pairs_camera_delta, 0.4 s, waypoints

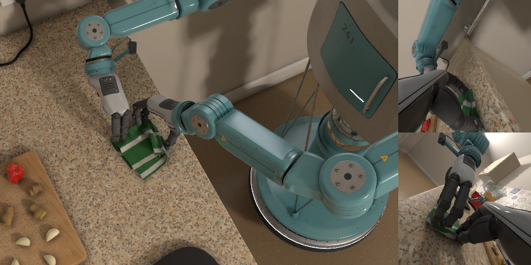R -172 4 1295, -1 79 61, 36 58 -74, 0, tips 15 39 126, 22 51 126, 3 49 126. L -98 -4 1308, -32 55 77, 67 71 -23, 64, tips 15 -6 124, 21 -84 125, 4 -85 126. Camera 2094, 4 -44 -90

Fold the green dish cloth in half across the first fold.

R: position x=+0 y=+0 z=+0 grip=+1 thumb thumb_x=+1 thumb_y=+17 thumb_z=-6 index index_x=-2 index_y=-11 index_z=-5 middle middle_x=+1 middle_y=-6 middle_z=-3 | L: position x=+20 y=-3 z=-31 rotation rx=-1.4 ry=-1.9 rz=-2.5 grip=-6 thumb thumb_x=+0 thumb_y=-5 thumb_z=+1 index index_x=+0 index_y=+2 index_z=+0 middle middle_x=+0 middle_y=+1 middle_z=+0
